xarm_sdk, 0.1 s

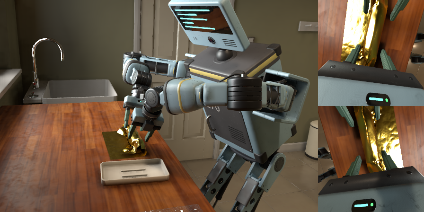R 474 -121 46, 34 34 -88, 93 -27 25, 59. L 505 -20 45, 11 -47 -87, -93 27 -26, 59. Camera 1014 936 495, -51 -81 -29, -85 52 4
right.set_servo_cartesian([473.7, -120.8, 45.7, 163.9, -24.2, 80.8])
right.set_gripper_position(458)
left.set_servo_cartesian([505.0, -19.6, 45.1, -163.4, -24.2, -112.9])
left.set_gripper_position(454)

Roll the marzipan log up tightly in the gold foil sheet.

right.set_servo_cartesian([472.0, -120.3, 43.4, 156.3, -23.0, 83.8])
left.set_servo_cartesian([502.6, -20.1, 42.5, -155.9, -23.2, -116.0])
